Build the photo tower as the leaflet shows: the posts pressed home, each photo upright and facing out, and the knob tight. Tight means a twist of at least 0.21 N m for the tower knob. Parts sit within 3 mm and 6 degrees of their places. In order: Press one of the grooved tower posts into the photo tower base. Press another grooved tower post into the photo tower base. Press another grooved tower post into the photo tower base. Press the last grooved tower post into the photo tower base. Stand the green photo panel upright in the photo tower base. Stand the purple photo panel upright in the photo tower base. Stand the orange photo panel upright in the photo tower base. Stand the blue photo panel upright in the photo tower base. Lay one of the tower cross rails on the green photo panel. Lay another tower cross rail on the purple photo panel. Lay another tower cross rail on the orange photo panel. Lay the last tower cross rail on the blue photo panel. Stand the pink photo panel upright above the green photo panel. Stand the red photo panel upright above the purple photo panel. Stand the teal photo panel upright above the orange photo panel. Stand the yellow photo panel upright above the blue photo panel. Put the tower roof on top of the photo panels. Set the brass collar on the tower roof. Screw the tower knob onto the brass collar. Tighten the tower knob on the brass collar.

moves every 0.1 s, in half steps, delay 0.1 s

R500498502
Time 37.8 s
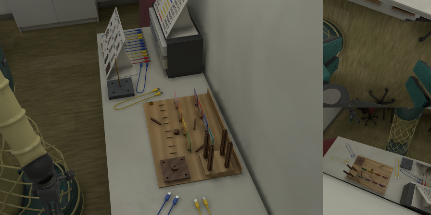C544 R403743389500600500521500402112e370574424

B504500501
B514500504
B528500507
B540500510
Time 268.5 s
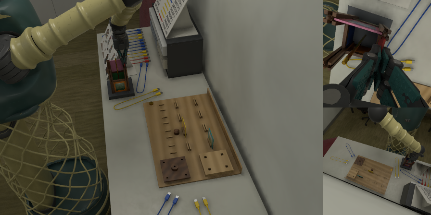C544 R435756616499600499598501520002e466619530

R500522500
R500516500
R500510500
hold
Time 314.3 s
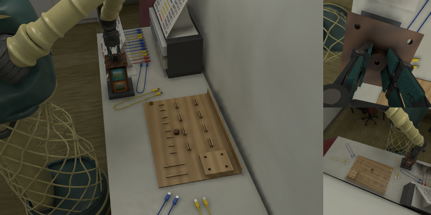C544 R425748613501600500598499518026e457605535

R500514498
R502514498
R502514500
hold
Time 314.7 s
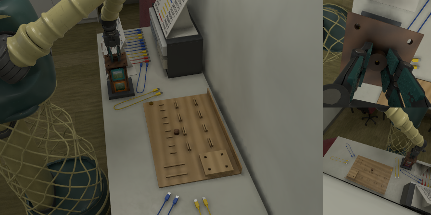C544 R425748613500600500598500518026e458606534

R500516500
R498516498
hold
hold
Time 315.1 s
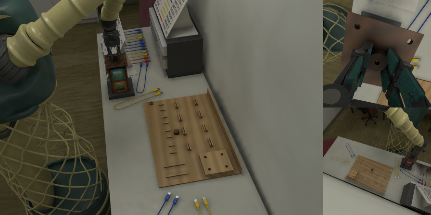C544 R425748613500600500598500518026e457605535

R498514500
R500514502
R498514502
R496514499
R495514497
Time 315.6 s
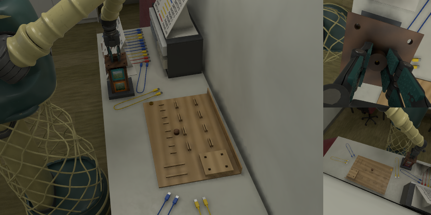C544 R425748613501600500598499518026e457605535

hold
R497514495
hold
R499512496
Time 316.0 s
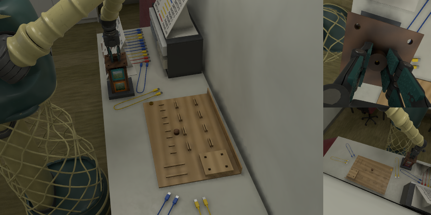C544 R425748613501600500598499518026e457605535

R501512496e508514502
R502512498
R500514500
hold
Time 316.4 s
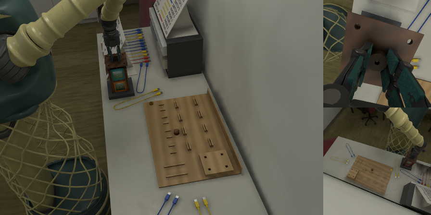C544 R425748613500600500598500518026e458606534

R497514497
hold
hold
R498510498
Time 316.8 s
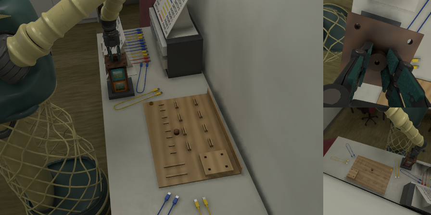C544 R425748613501600500598499518026e458605534

R498508500
R498506500
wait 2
R496502499
R496500501
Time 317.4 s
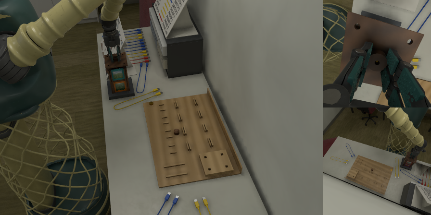C544 R425748613500600500598500518026e458605535

R498502502
R498504502
R498508500
R498510500
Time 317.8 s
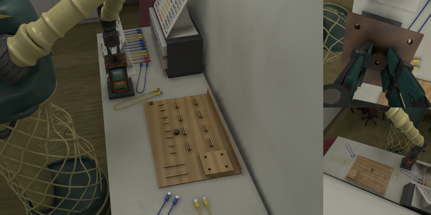C544 R424749613501600500598499518026e457606536

hold
hold
hold
R498506500
R498512500
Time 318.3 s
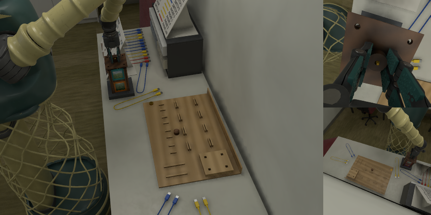C544 R424750613501600500598500518026e457606537

R498516500
R498516500
R498514500e505514505
R496512499e505514503
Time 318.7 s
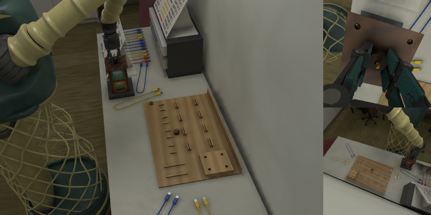C544 R424754613500600500598500518026e458608538

R496508499
hold
hold
hold
R496508499500500500519
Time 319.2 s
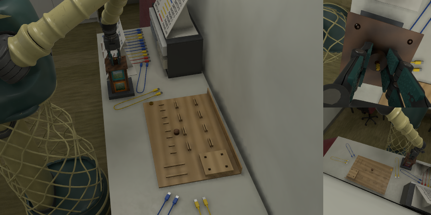C544 R424754613501600500598500518026e458609538

hold
hold
hold
R500496500
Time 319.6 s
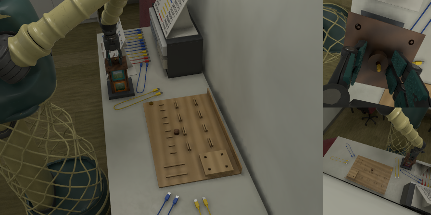C544 R424755613500600500598500518045e458609538

R500482500
R500458500
R503428497e493462459
R506416493500500500496e496460446
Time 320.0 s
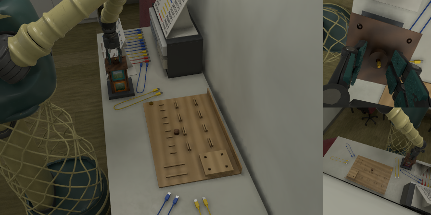C544 R424748613501600500598500518046e457604533

R514422493e493464449
R523436489500496502500e498474444
R536446475500494502500e507486432
R550466460498492500500e515496425
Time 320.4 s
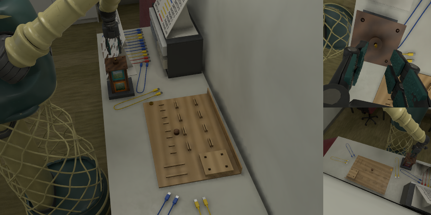C544 R428732611500600500598500520042e457597520

R568494446500490500500
R573526443500490500500
R567554450500490500500e529536455
R562572455498488500500e534552467
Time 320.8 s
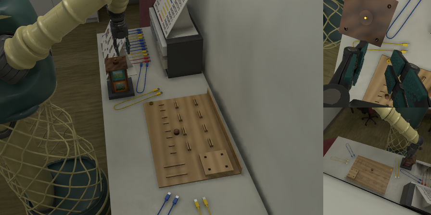C544 R442733599500600500596500527042e462602506

R564576453498488500500
R564574453500488500500
R556574453500488498500e525548473
R551578458500490498500e523550479
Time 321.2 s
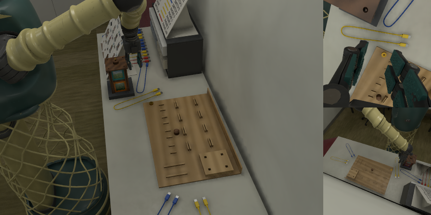C544 R456749589499600500593501536042e469614499

R547588466500490498500e525558489
R542590469500490500500e524560495
R535584471500490500500e519554496
R528576478500492498500e516550502
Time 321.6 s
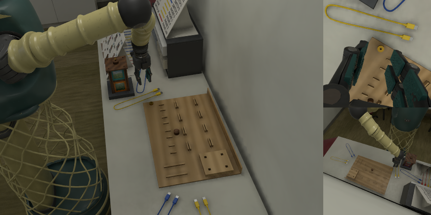C544 R465766582499600500591501542042e473624497

R518568484e514548509
R512554491500498498500e510538509
R505542495e508530512
R502526500e504518509
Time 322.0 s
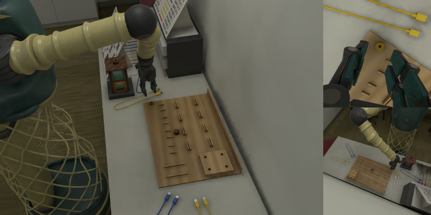C544 R470781578500600500589501546042e476634498

hold
R498500500
hold
hold
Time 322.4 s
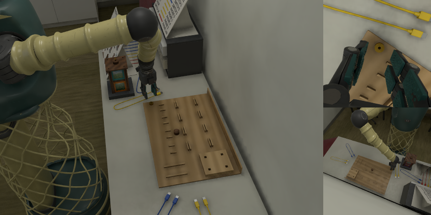C544 R470785578500600500589500546042e477636499

R502510502
R501524504
R501546504e508538520
R503562505e509550523
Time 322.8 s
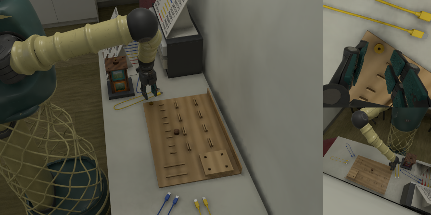C544 R470787579500600500589500546042e477638500

R503562503e508548520
R502548502500500500500e505536513
R500530500e503526513
R498520500e502518511
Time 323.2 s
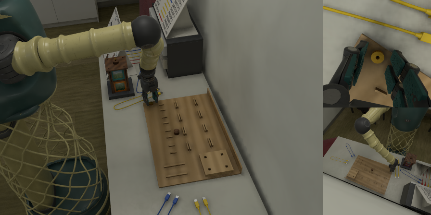C544 R471800579499600499589501546042e479649505

R500508502e501510506
hold
R500500500
hold
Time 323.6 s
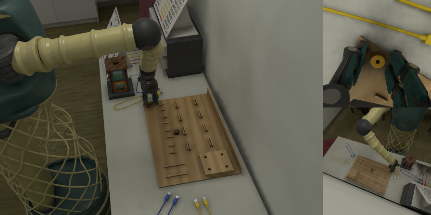C544 R471802579500600499589500546042e479650505

R500500500500500500460
R500498500500500500460
R500500500500500500460
R498500500500500500472
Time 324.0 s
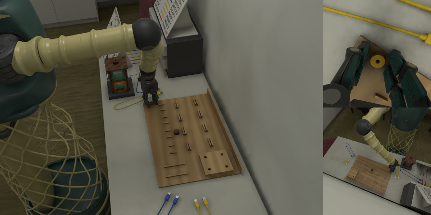C544 R471802579500600500589500546019e479650505

hold
hold
R500500502
R500494502
R500486502
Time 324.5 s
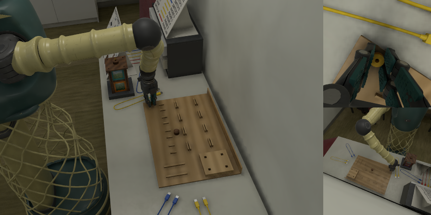C544 R471802579500600500589500546018e479650505

R498474502
R498466500
R500470500
R498480502e498488489
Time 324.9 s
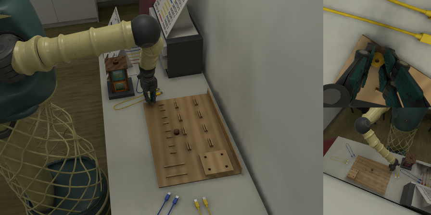C544 R471796579500600500589500546018e478644504

R500490502
hold
hold
hold
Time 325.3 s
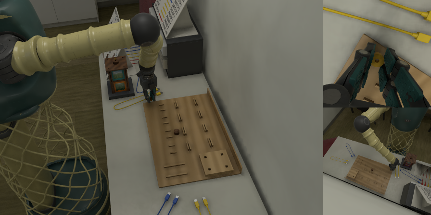C544 R470795579500600500589500546018e478644503

R500486498
R500472498
R500450500
R495436503e491460484
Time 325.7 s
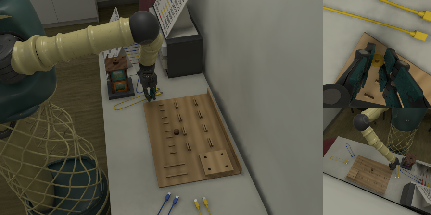C544 R471789579500600500589500546018e477639501

R490430510e489456483
R480430516e487454493
R472418522e482442496
R466404525e479434495
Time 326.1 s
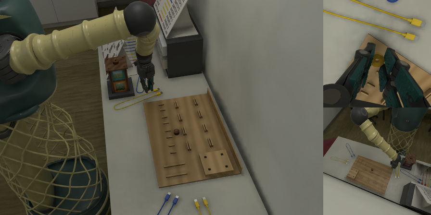C544 R467772582500600500589500546018e474628499

R463398526e477434493
R463400526e477438495
R458406531e475442501
R455412537e475446509
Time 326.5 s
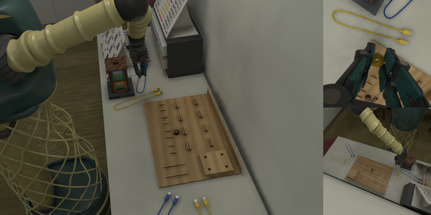C544 R458750588500600500589500546018e469613498

R450414538e475448511
R447412535e473448510
R449412535e471452512
R452416540500502500500e472456514
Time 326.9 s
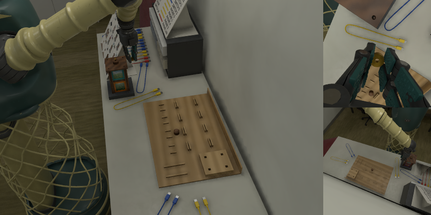C544 R447731596500600500589500546018e463602501

R449424546e474462523
R444438549e476466533
R436470555e479478557
R432504556e485494575
